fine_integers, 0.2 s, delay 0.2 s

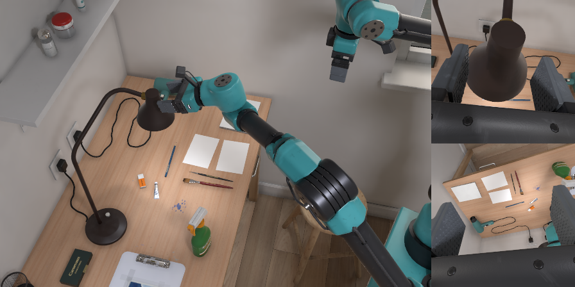R 431 -124 691, 0 0 -100, -17 99 0, 94. L 847 85 550, 91 24 -34, 26 -97 0, 68. Camera 191 852 1551, 35 -53 -77, -86 -51 -3
43120,-12390,69052,2649,-31298,-7,9400,84730,8538,54960,-24364,-3189,-17101,6772

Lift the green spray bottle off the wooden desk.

43118,-12394,68949,2650,-31303,-1,9400,84303,8302,55165,-24381,-3189,-17080,6772
